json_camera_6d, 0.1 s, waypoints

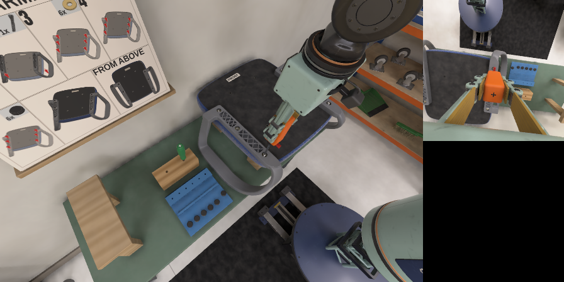R 183 -32 540, -5 44 90, -79 54 -31, 41. Base. Camera 841, -1 -50 -87
{"arm": {"position": [0.183, -0.032, 0.540], "rotation": [0.616, 0.720, -0.319, -0.786, 0.538, -0.305], "gripper": 0.041}, "base": [0.000, 0.000, 0.000]}

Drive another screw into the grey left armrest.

{"arm": {"position": [0.183, -0.029, 0.543], "rotation": [0.617, 0.720, -0.318, -0.786, 0.537, -0.307], "gripper": 0.021}, "base": [0.000, 0.000, 0.000]}
